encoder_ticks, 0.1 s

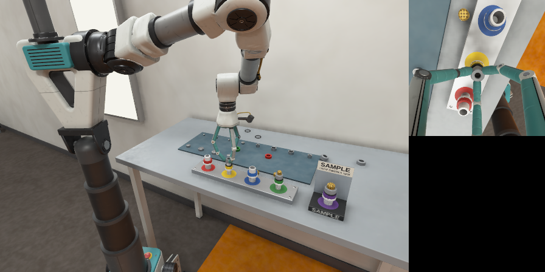R joints 57 122 -98 126 -97 52 40, 133 -482 89, -3 1 -100, -82 58 3, 17, tips 0 -15 198, 13 8 198, -13 8 198. Torso joints 506. Base. Camera -649 -550 561, 89 18 -42, 16 -98 -8
2698,3431,934,3476,948,2642,2505,17,0,-15,198,13,8,198,-13,8,198,506,0,0,2048

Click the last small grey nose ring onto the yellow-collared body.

2697,3427,930,3476,943,2638,2509,2,1,3,192,-17,-8,183,16,-6,185,506,0,0,2048
